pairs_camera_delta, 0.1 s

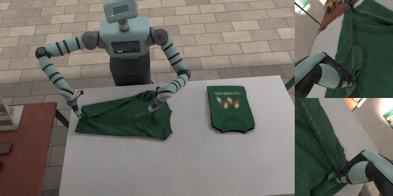R -449 118 1355, 0 43 90, 36 84 -40, 0, tips 12 34 106, 19 41 105, 5 43 106. L 37 94 1316, 11 45 89, 82 -55 18, 0, tips 12 -31 106, 18 -41 105, 6 -43 107. Base. Camera 1284, -4 -50 -87

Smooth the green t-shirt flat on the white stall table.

R: position x=+0 y=+0 z=+6 rotation rx=+0.4 ry=+0.0 rz=-0.1 grip=+1 thumb thumb_x=+3 thumb_y=+27 thumb_z=-12 index index_x=-3 index_y=-16 index_z=-8 middle middle_x=-1 middle_y=-9 middle_z=-5 | L: position x=+0 y=+0 z=+8 rotation rx=+0.1 ry=+0.3 rz=+0.3 thumb thumb_x=+4 thumb_y=-27 thumb_z=-12 index index_x=-3 index_y=+15 index_z=-7 middle middle_x=-2 middle_y=+11 middle_z=-6
